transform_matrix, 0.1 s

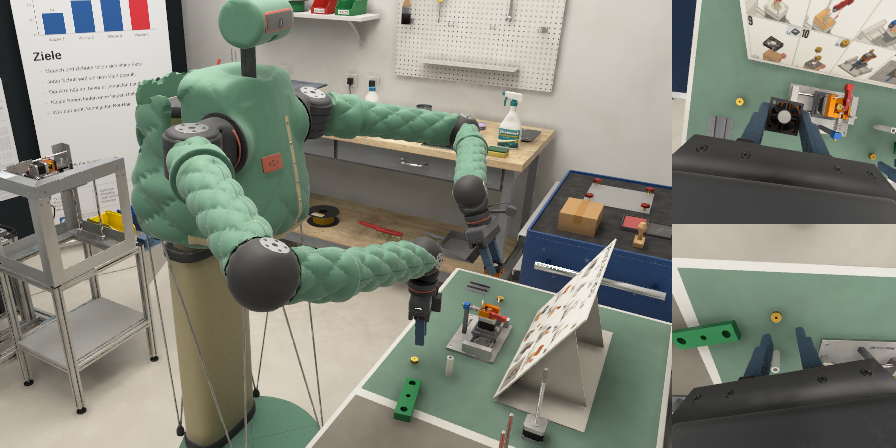R 615 -89 75, 5 0 -100, -27 96 -1, 33. L 698 189 158, 42 -1 -91, -4 -100 0, 41. Base. Camera 1040 -1224 900, -46 79 -41, 86 51 1
right matrix: -0.961 -0.271 0.045 0.615 -0.271 0.962 0.003 -0.089 -0.044 -0.010 -0.999 0.075; gripper: 0.033
left matrix: 0.906 -0.039 0.422 0.698 -0.037 -0.999 -0.015 0.189 0.422 -0.002 -0.906 0.158; gripper: 0.041
base: 0.000 0.000 0.000

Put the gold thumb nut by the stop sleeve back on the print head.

right matrix: -0.780 -0.626 0.014 0.611 -0.626 0.780 0.002 -0.098 -0.012 -0.007 -1.000 0.054
left matrix: 0.903 -0.022 0.429 0.711 -0.020 -1.000 -0.010 0.136 0.429 0.000 -0.903 0.163; gripper: 0.035
base: 0.000 0.000 -0.001
